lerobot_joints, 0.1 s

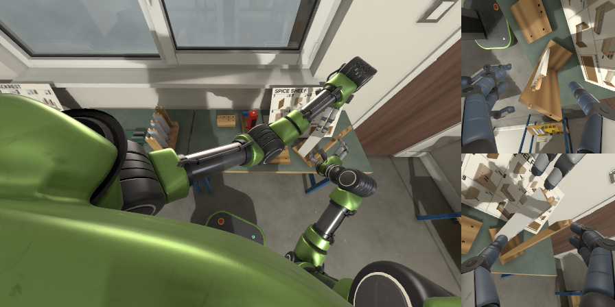R joints 9 -7 132 29 -91 23, 567 -223 252, 95 1 -32, 26 -62 74, 100, tips 0 -59 146, 12 58 146, -12 57 146. L joints -34 58 59 -9 -86 -154, 663 -176 305, -17 -7 -98, 98 -15 -15, 99, tips 0 59 145, 12 -57 147, -12 -58 147. Torso joints 584. Base. Camera 93 24 831, 43 19 -88, 40 -92 0
{"right_j1.pos": 9.0, "right_j2.pos": -6.6, "right_j3.pos": 132.1, "right_j4.pos": 29.0, "right_j5.pos": -91.2, "right_j6.pos": 23.1, "right_grip.pos": 79, "right_thumb_x.pos": 0.0, "right_thumb_y.pos": -59.1, "right_thumb_z.pos": 145.6, "right_index_x.pos": 11.5, "right_index_y.pos": 57.8, "right_index_z.pos": 146.5, "right_middle_x.pos": -11.5, "right_middle_y.pos": 57.4, "right_middle_z.pos": 146.3, "left_j1.pos": -33.9, "left_j2.pos": 57.7, "left_j3.pos": 58.7, "left_j4.pos": -8.8, "left_j5.pos": -85.8, "left_j6.pos": -154.5, "left_grip.pos": 79, "left_thumb_x.pos": 0.0, "left_thumb_y.pos": 58.7, "left_thumb_z.pos": 145.3, "left_index_x.pos": 11.5, "left_index_y.pos": -57.4, "left_index_z.pos": 146.8, "left_middle_x.pos": -11.5, "left_middle_y.pos": -57.6, "left_middle_z.pos": 147.0, "t1.pos": 584.4, "forward.pos": 0.0, "left.pos": 0.0, "turn_left.pos": 0.0}

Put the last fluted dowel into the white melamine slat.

{"right_j1.pos": 9.0, "right_j2.pos": -6.6, "right_j3.pos": 132.1, "right_j4.pos": 29.0, "right_j5.pos": -91.2, "right_j6.pos": 23.1, "right_grip.pos": 79, "right_thumb_x.pos": 0.0, "right_thumb_y.pos": -59.3, "right_thumb_z.pos": 145.5, "right_index_x.pos": 11.5, "right_index_y.pos": 58.2, "right_index_z.pos": 146.4, "right_middle_x.pos": -11.5, "right_middle_y.pos": 57.8, "right_middle_z.pos": 146.3, "left_j1.pos": -34.8, "left_j2.pos": 56.9, "left_j3.pos": 60.4, "left_j4.pos": -11.0, "left_j5.pos": -85.4, "left_j6.pos": -154.6, "left_grip.pos": 79, "left_thumb_x.pos": 0.0, "left_thumb_y.pos": 58.4, "left_thumb_z.pos": 145.8, "left_index_x.pos": 11.5, "left_index_y.pos": -57.8, "left_index_z.pos": 146.7, "left_middle_x.pos": -11.5, "left_middle_y.pos": -57.4, "left_middle_z.pos": 146.9, "t1.pos": 584.4, "forward.pos": 0.0, "left.pos": 0.1, "turn_left.pos": 0.0}
